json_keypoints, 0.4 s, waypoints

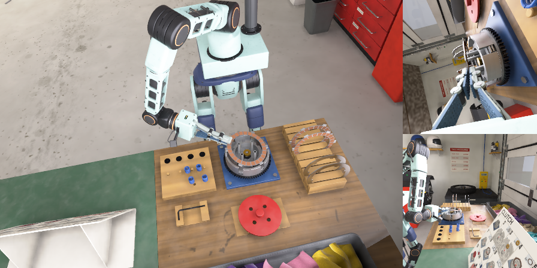R 424 -75 110, 48 85 -21, -10 -18 -98, 2. Base. Camera 1024 -134 903, -63 -2 -77, 13 98 -13
{"arm": {"points": [365.8, -176.6, 134.8, 425.1, -72.6, 121.0, 422.8, -76.6, 99.1]}, "base": [0.0, 0.0, 0.000]}

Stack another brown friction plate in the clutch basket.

{"arm": {"points": [365.8, -176.2, 129.5, 425.0, -72.3, 114.7, 422.9, -76.0, 94.7]}, "base": [0.0, -0.1, 0.000]}
